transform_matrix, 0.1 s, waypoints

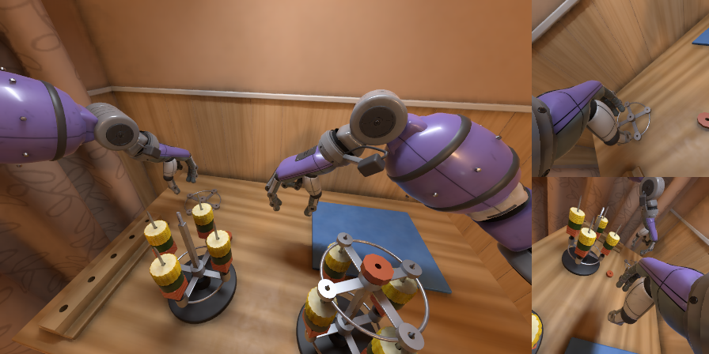R 469 -56 159, 0 0 -100, 34 94 0, 49, tips 15 14 125, 24 78 125, 6 79 125, -10 40 66. L 600 226 122, 0 0 -100, -93 37 0, 40, tips 15 -20 125, 23 -75 125, 6 -74 125, -10 -40 67. Base. Camera 171 0 441, 82 0 -57, 0 -100 0
right matrix: -0.940 0.340 -0.004 0.469 0.340 0.940 -0.002 -0.056 0.003 -0.003 -1.000 0.159; gripper: 0.049; thumb: 0.015 0.014 0.125; index: 0.024 0.078 0.125; middle: 0.006 0.079 0.125; ring: -0.010 0.040 0.066
left matrix: -0.372 -0.928 -0.004 0.600 -0.928 0.372 -0.001 0.226 0.002 0.004 -1.000 0.122; gripper: 0.040; thumb: 0.015 -0.020 0.125; index: 0.023 -0.075 0.125; middle: 0.006 -0.074 0.125; ring: -0.010 -0.040 0.067
base: 0.000 0.000 0.000

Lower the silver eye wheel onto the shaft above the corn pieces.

right matrix: -0.939 0.344 -0.007 0.469 0.344 0.939 -0.003 -0.055 0.006 -0.005 -1.000 0.159; thumb: 0.015 0.015 0.125; middle: 0.006 0.078 0.125
left matrix: -0.377 -0.926 0.001 0.607 -0.926 0.377 -0.002 0.224 0.001 -0.002 -1.000 0.114; thumb: 0.015 -0.020 0.124
base: 0.000 0.000 0.001
